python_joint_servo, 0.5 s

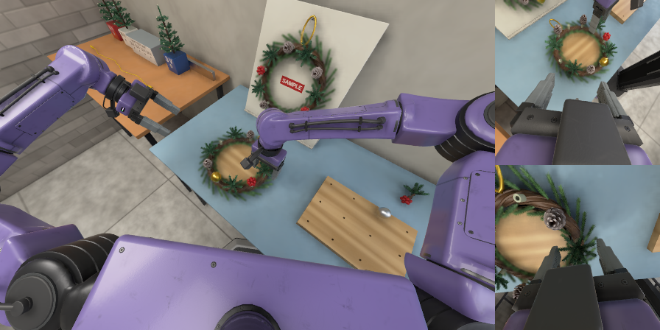R joints 114 21 66 110 -50 -82 135, 408 -15 69, 0 0 -100, -50 -87 0, 71. L joints 114 82 74 102 -14 -96 -40, 462 297 206, 2 -71 -71, -100 -3 1, 84. Torso joints 632. Base. Camera 117 9 572, 51 7 -86, 13 -99 0
right.servo_j([1.983, 0.361, 1.154, 1.915, -0.866, -1.429, 2.352])
right.gripper.move(0.071)
left.servo_j([1.998, 1.428, 1.292, 1.779, -0.244, -1.682, -0.692])
left.gripper.move(0.084)
torso.move(0.632)
base.move(0.000, 0.000, 0.000)

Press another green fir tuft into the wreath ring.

right.servo_j([1.970, 0.357, 1.143, 1.911, -0.886, -1.413, 2.347])
right.gripper.move(0.063)
